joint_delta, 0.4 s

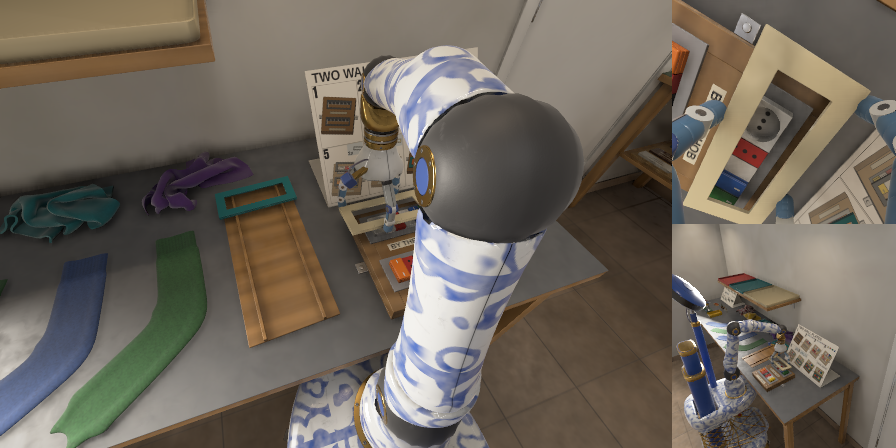R joints 6 6 -6 105 -1 76 -13, 407 -72 73, -14 1 -99, 99 4 -13, 118, tips 0 -61 147, 60 36 147, -61 36 146. Torso joints 275. Base. Head -16 50. Camera 14 130 535, 62 -18 -77, -28 -96 0

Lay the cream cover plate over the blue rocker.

R536515475492503511441485t500505500i499498500m501497500 B500500500 E499500
